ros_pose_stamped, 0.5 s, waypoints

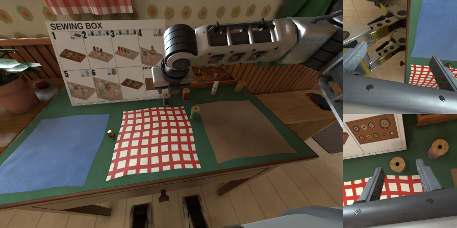R 477 -52 866, 57 4 -82, 7 -100 0, 56. L 191 334 894, -9 -36 -93, 97 -23 0, 110. Base. Head -8 46. Camera 120 -11 1108, 69 -10 -72, -14 -99 0
right_pose: {position: {x: 0.4770, y: -0.0523, z: 0.8658}, orientation: {x: -0.953, y: -0.034, z: -0.301, w: 0.011}}
right_gripper: {position: 0.0560}
left_pose: {position: {x: 0.1909, y: 0.3342, z: 0.8936}, orientation: {x: 0.771, y: 0.607, z: -0.149, w: 0.118}}
left_gripper: {position: 0.1100}
base: {forward: 0.0000, left: 0.0000, turn_left: 0.000}
head: {pan: -0.140, tilt: 0.803}

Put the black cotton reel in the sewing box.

right_pose: {position: {x: 0.4832, y: -0.0459, z: 0.8546}, orientation: {x: -0.953, y: -0.034, z: -0.301, w: 0.012}}
right_gripper: {position: 0.0554}
left_pose: {position: {x: 0.1909, y: 0.3341, z: 0.8936}, orientation: {x: 0.771, y: 0.607, z: -0.149, w: 0.119}}
base: {forward: 0.0002, left: 0.0000, turn_left: 0.000}
